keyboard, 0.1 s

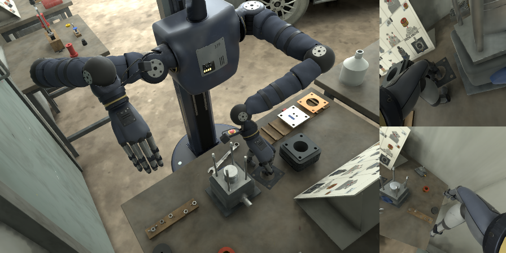R -200 560 444, 0 100 0, 52 0 -85, 96, tips 15 -12 123, 21 106 124, 4 106 125, -13 107 122, -28 104 102. L 106 899 565, -7 99 -7, -68 0 74, 16, tips 17 -25 106, 17 -69 107, 6 -43 74, -10 -40 66, -22 -39 60. Base. Camera 894, -12 74 66, 99 16 0

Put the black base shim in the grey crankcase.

L> r1
